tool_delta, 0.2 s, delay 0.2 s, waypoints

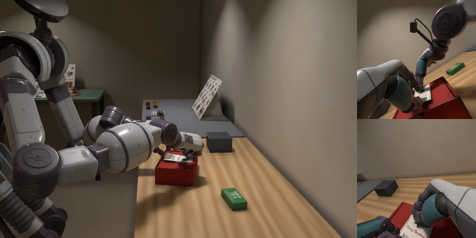R 39 470 1363, -9 70 70, 99 0 12, 0, tips 19 55 151, 30 62 154, 6 61 152. L -57 453 1364, 57 82 -9, -82 57 2, 14, tips 22 -40 154, 30 -75 155, 6 -75 155. Base. Camera 566, 0 23 97, 100 0 0

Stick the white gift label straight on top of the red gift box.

R496501504500500499501t505523490i499483492m500495498 L490508487500500500501t500500500i500501500m500500499 B500500500
